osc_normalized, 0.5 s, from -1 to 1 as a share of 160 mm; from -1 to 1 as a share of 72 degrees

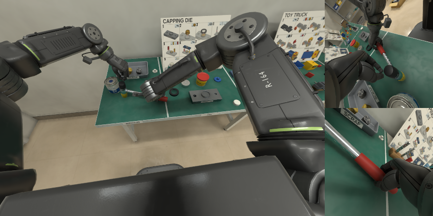R 505 -28 13, -1 -1 -100, 94 -35 0, 0, tips 12 34 102, 20 47 104, 5 47 104, -9 37 47, -18 35 43. L 577 136 119, 5 13 -99, 26 96 14, 0, tips 10 -32 104, 14 -45 105, 5 -37 62, -9 -34 56, -18 -33 50. Base. Camera 125 -9 505, 54 -7 -84, -13 -99 0

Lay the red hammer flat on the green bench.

[0.000, 0.002, 0.000, 0.000, 0.000, 0.000, 1.00, 0.000, 0.000, 0.000, 0.000, 0.000, 0.000, 0.000, 0.000, 0.000, 0.000, 0.000, 0.000, 0.000, 0.000, 0.000, 0.000, 0.006, -0.003, -0.031, -0.086, 0.656, 0.23, -0.002, 0.107, -0.001, -0.006, -0.107, -0.001, 0.000, 0.000, 0.000, 0.000, 0.000, 0.000, 0.000, 0.000, 0.000, 0.000, 0.000, 0.000]
